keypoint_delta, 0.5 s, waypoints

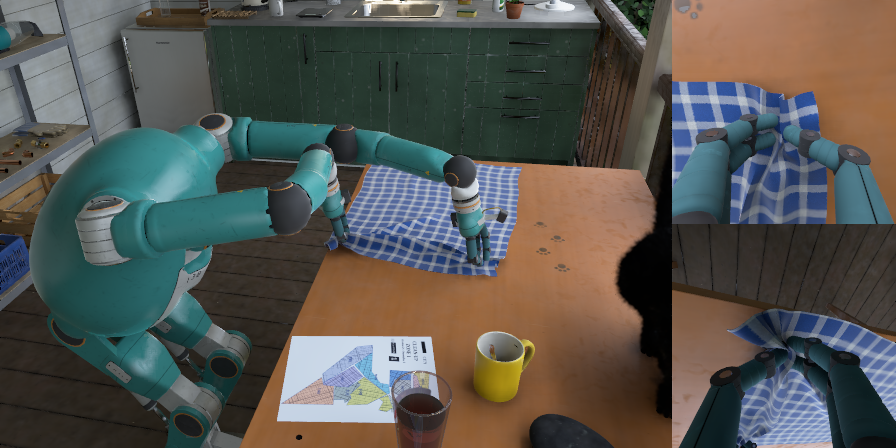R -14 753 1231, 21 97 14, -9 -12 99, 0, tips 0 -4 142, 12 11 146, -12 10 146. L 304 769 1126, 26 97 -4, -37 6 -93, 6, tips 0 8 137, 12 -14 142, -12 -16 141. Camera 783, -2 50 86, 100 4 0

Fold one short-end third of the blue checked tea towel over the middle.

R500500500t500507497i500491496m500491496 L502502502484502463514497538t500525509i500485505m500483507
